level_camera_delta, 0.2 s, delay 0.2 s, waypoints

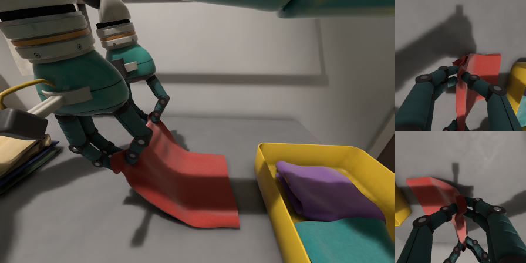R -111 158 197, 10 98 17, -99 9 9, 5, tips 0 -11 143, 12 11 145, -12 11 145. L -104 158 332, 18 98 8, 98 -17 -8, 3, tips 0 10 143, 12 -10 146, -12 -11 145. Base. Head 4 30. Camera 1060, 0 50 87, 100 0 0

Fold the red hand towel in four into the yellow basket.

R512479496495501499495t500509496i500494497m500493497 L511480497498500502497t500492497i500507497m500509497 B500500500 E498498
